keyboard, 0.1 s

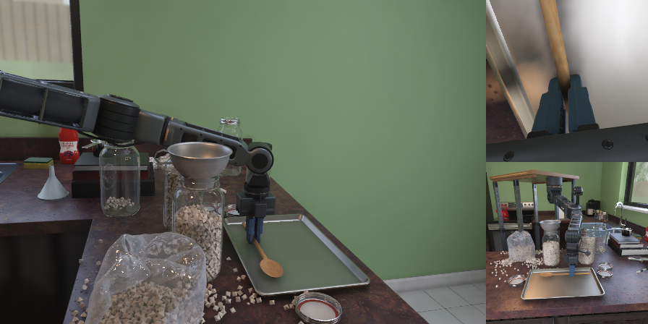R 55 456 920, 0 100 -1, 97 0 25, 10. Camera 472, 2 26 97, 100 -6 0

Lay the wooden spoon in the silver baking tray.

> z24
